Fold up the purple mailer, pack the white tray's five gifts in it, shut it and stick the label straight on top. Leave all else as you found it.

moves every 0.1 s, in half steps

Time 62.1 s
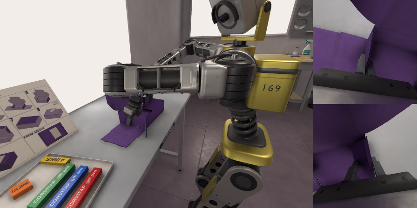C523 R482601482479597511544500590040e550518509 L457609434467593515542500591003e469529360

R496542505507500516500
R497540503504500512490 L503530497498504495525
R497528503503500510490e503508503 L500516500
R498520499502500507491e498504499 L499502504500504494500
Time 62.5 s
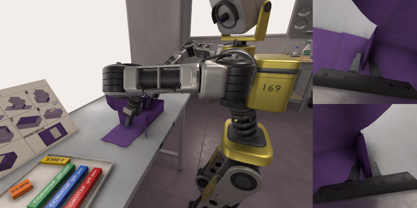C523 R482606483470594515544499590028e551520510 L457609433468594514542501591026e469529359

R501514503502500505500 L500498511
R503512508504500506490
R506510513505500508500
R505508515509500510490
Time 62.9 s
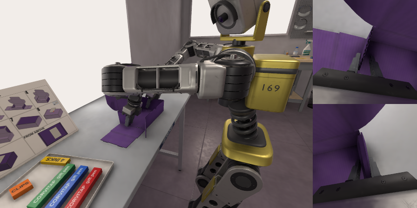C523 R482606484464592515543502590025e554520511 L457608434470594515543500590028e469529360

R503502514512502513490
R501498509513502516490
R500498506511500511490
R499500504507500505490
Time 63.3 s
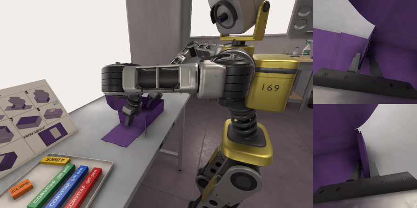C523 R482605485455587520543501590021e556521512 L457608434469594515543500590028e469529360

R501508503504500501490
R501516503503500499490
R501520503503500499491
R501526503503500497491
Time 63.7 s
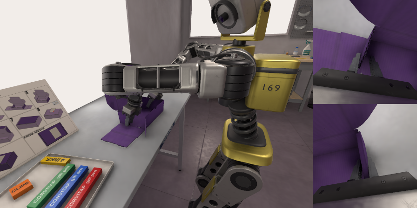C523 R482606485454586520543502590018e556522513 L457608434469594515543500590028e469529360

R501530503
R501534503
R501536503
R501536503
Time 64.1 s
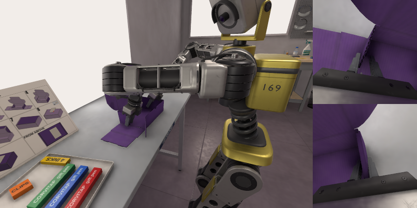C523 R482606485453586522543501590018e556522513 L457608434469594515543500590028e469529360

R501536503
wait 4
L497502503
hold
hold
L495502502
hold
R500532500498500493522
R495512490494500483500e472488483
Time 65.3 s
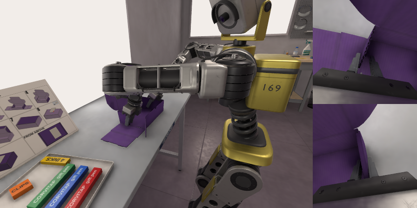C523 R482606485454586522543501590020e556522512 L457608434469594515543500590028e469529360

R493492478488500470518
R490482481487500472500
R499492491488500476494
R503510503495500490500
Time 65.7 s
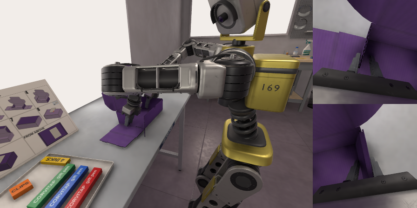C523 R481605482473595513543500590032e550518509 L457608434469594515543500590028e469529360

R502520505503500503494
R502518505503500508500
R502508505503500508491
R503502508503500508500
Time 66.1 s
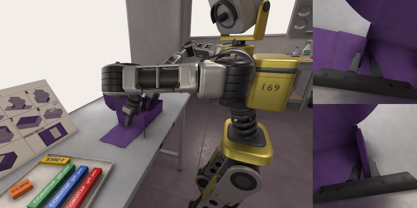C523 R482607483469594514543501590022e551520510 L457608434469594515543500590028e469529360

R505502510506500507490
R504500512507500509490
R503498514508500512490
R501494509509500514491
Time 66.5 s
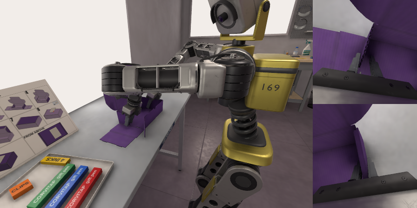C523 R483607485462591517543501590014e554520511 L457608434469594515543500590028e469529360

R499490504511500517493
R498492499508500512493
R496498499504500506494 L500504500
R496506499503500503495
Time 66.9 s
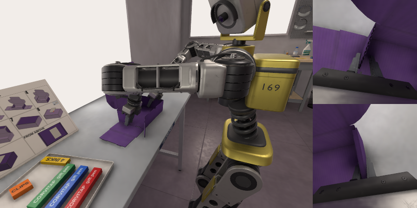C523 R483606486456587521543501590010e556521512 L457608434469594515543500590028e469528360

R496512499
R496518499
R496522499
R498524499
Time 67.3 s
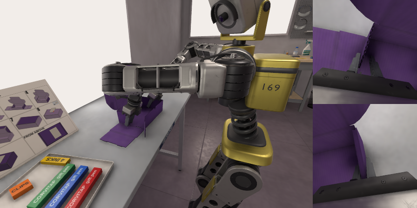C523 R482607486457588520543501590010e555521512 L457608434469594515544500590028e469529360

R498526499504502506504
R498526499
hold
hold
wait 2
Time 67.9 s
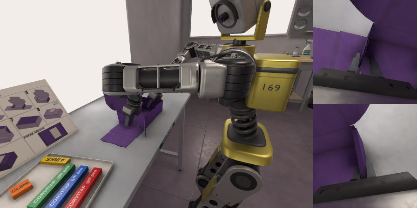C523 R482607486457588520543501590010e555522512 L457608434469594515543500590028e469529360

R501514498505500504508
R501502498
R501500498
hold
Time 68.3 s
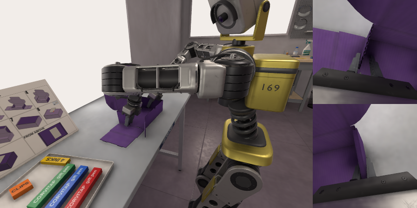C523 R482606485456587521543500590010e556522512 L457608434469594515543500590028e469529360

R500504500501502503500
hold
hold
R500504500502502501490
hold
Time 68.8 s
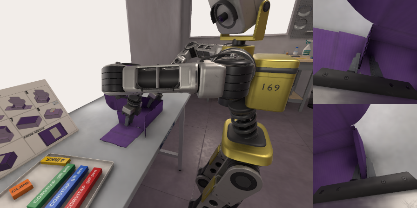C523 R483606485456587521543501590010e556522512 L457608434469594515543500590028e469529360

R497502501
hold
R497508501
R497516501
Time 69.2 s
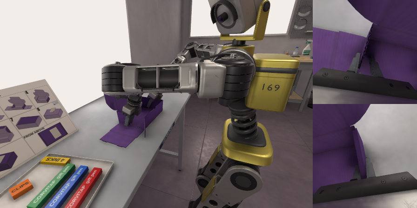C523 R483607485456588521543500590009e555522512 L457608434469594515543500590028e469529360

R497520501
R499524502
R499530502502500505500
R499534502502500505505
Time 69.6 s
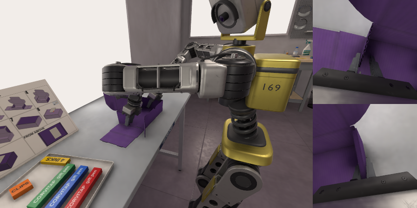C523 R482607485456587521543500590009e555522512 L457608434469594515543500590028e469529360

R499536502
hold
hold
hold
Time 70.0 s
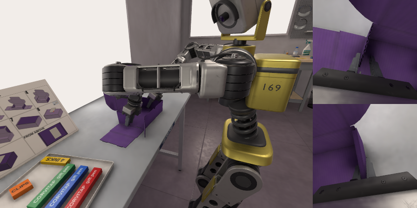C523 R482607485456587521543500590009e555523512 L457608434469594515543500590028e469529360

hold
R500534500501500503492 L507494492497500497508
L521486478495500492525
L531478458494500487500
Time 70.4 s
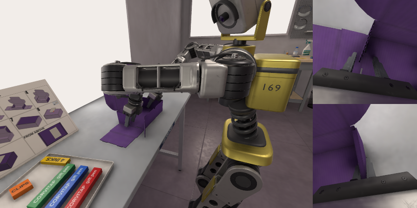C523 R482607485456587521543500590009e555523512 L460606432472595514544500590053e469528358

L532476435491500484511
L512482413493498484500
L489488395494498487511
L479490387494500489500e510482390
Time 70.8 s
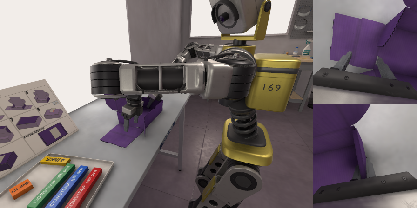C523 R482607485456587521543500590009e555523512 L463602413481598509543500590075e468524341

L482490390494500489505e518482398
Re494516498 L503496403495500490500e522490414
L528502421495500492500
L555506446494500493500
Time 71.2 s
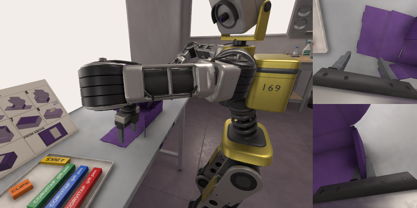C523 R482607485456587521543500590009e555522512 L465600392488599506543499590080e473522321

L574510469496500494500
L574510497
L560508521
L527502547
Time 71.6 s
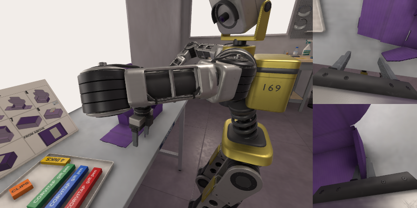C523 R482607485456587521543500590009e555522512 L479601389490599505543500590080e473523321

L491500557
L457496544e490492537
L438496523e497490514
L432494525e497496514
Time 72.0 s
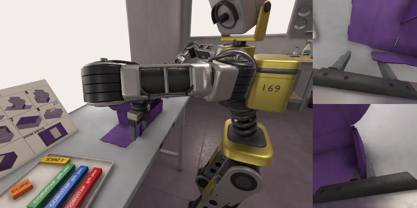C523 R482607485456587521543500590009e555522512 L473601398490599504543500590080e471522329

L438496538e493498534
L449496555
L462496565
L483498571
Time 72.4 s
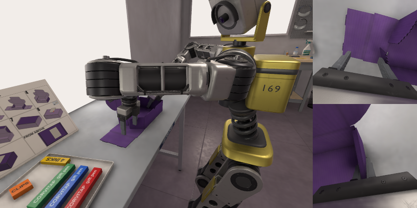C523 R482607485456587521543500590009e555522512 L463599409490599505543500590080e469522338

L503500574
L523502569
L538504557
L547506540e503496542
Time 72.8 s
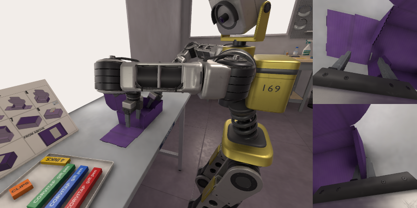C523 R482607485456587521543500590009e555522512 L467599423490599505543500590080e468524352

L544504524500500500505
L515496506
L484482492501500498509
L461460479499500497500
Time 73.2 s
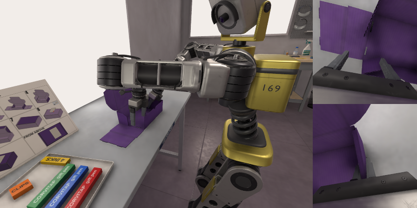C523 R482607485456587521543500590009e555522512 L471597425490599505543500590092e469522354

L452446469499500497512
L444454455502500494500
L438476444503500493506
L439508440502500490500e503506441
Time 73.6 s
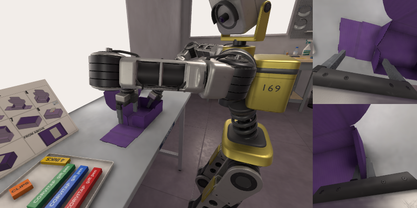C523 R482607485456587521543500590009e555522512 L460588415494600506543497590110e469519342

L446538447502502490500
L454566459497500490500
L464580471495500490500
L482574486
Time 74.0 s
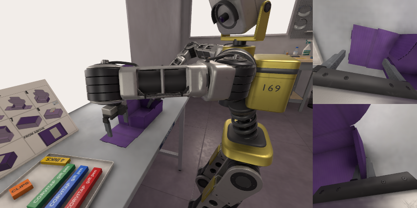C523 R482607485456587521543500590009e555522512 L451600405501600505543495590110e469526336

L493560497
L497534503
L497512503
hold
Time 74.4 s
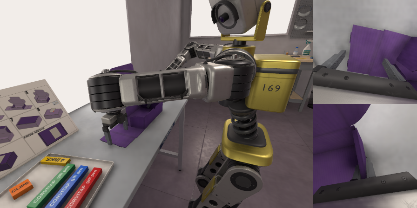C523 R482607485456587521543500590009e555522512 L450608405502600505543495590110e469530337

hold
hold
L499512504
L502520507
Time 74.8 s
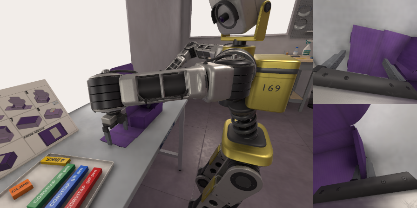C523 R482607485456588521543500590009e555522512 L450608405502600505543495590110e469530337

L504516512e497500518
L505508519
L508506524501500498500
L508504523
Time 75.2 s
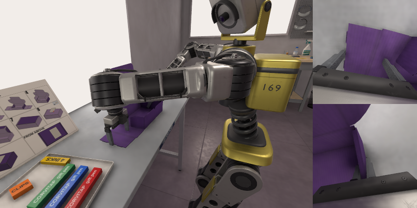C523 R482607485457588521543500590009e555522512 L451610407501600503543496590110e469530341

L507498520505500498500
L506492517508502497500
L502494507
L498500499503502499500
